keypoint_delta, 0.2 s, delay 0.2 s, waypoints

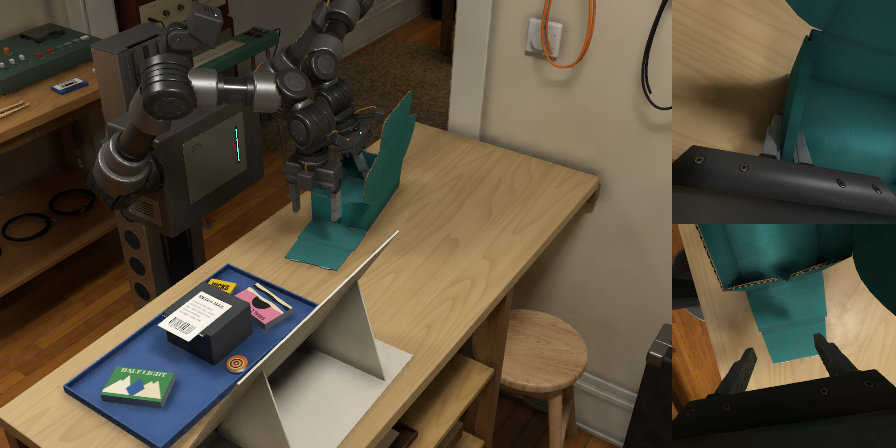R -55 938 1435, 1 100 3, 92 0 -40, 80. L 67 1008 1704, 39 90 -17, -40 0 -92, 9. Base. Camera 1879, -1 56 83, 100 1 0

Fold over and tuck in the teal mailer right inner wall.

R495509484492501471508500533 L500506500505498502502498494 B500500500
